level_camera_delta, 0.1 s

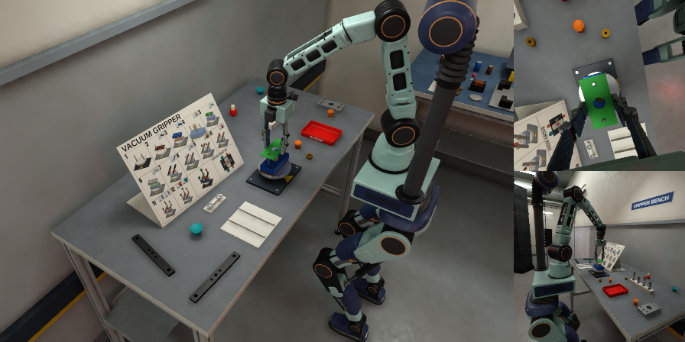R 64 860 1134, 0 100 0, 84 0 -54, 55. Base. Camera 1857, 0 65 76, 100 0 0

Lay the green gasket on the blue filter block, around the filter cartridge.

R500517500500500500491
